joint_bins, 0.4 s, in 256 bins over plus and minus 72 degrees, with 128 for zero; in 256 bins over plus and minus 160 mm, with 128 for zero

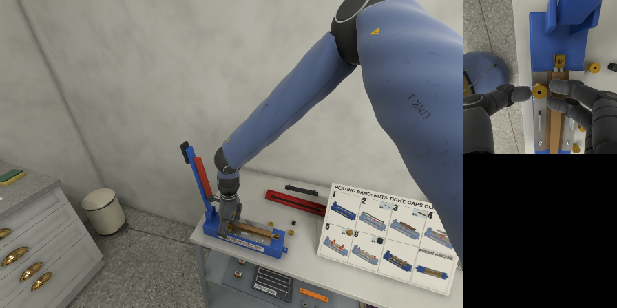R joints 118 -6 -140 107 -33 13 -148, 652 105 83, 1 -1 -100, 97 -26 1, 25, tips 0 -24 159, 15 23 161, -15 23 160. Torso joints 734. Camera 145 13 771, 83 14 -54, 16 -99 0

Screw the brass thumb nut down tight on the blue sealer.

128 128 128 128 128 128 127 34 128 131 128 128 124 128 128 125 128 128
